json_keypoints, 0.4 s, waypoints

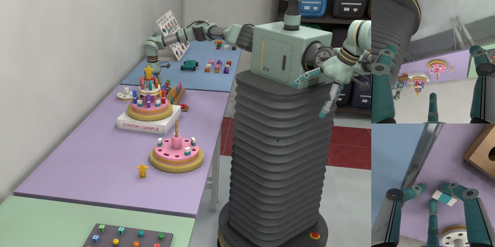R 215 -759 15, 0 0 -100, 74 68 0, 35, tips 0 -25 147, 22 13 147, -22 13 147. L 323 379 342, 17 -39 -91, 61 76 -21, 142, tips 0 82 147, 71 -41 147, -71 -41 147. Base. Camera 1384 1116 831, -54 -73 -43, -80 59 1
{"right": {"points": [215.5, -758.4, 135.0, 195.0, -777.4, 15.2, 235.3, -740.4, 14.9], "thumb": [0.0, -24.6, 147.1], "index": [22.5, 12.9, 146.7], "middle": [-22.1, 12.8, 146.7]}, "left": {"points": [302.9, 425.6, 450.5, 372.6, 440.4, 324.5, 273.1, 317.3, 359.2], "thumb": [0.0, 82.0, 146.6], "index": [71.1, -41.0, 146.5], "middle": [-71.1, -41.1, 146.5]}, "base": [0.0, 0.0, 0.000]}

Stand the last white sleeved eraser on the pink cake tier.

{"right": {"points": [215.8, -758.6, 134.4, 199.8, -773.2, 14.5, 230.9, -744.7, 14.4], "thumb": [0.0, -18.5, 146.1], "index": [17.8, 10.4, 145.7], "middle": [-16.6, 9.8, 145.8]}, "left": {"points": [303.0, 425.3, 450.5, 372.8, 440.2, 324.5, 273.3, 317.0, 359.1]}}
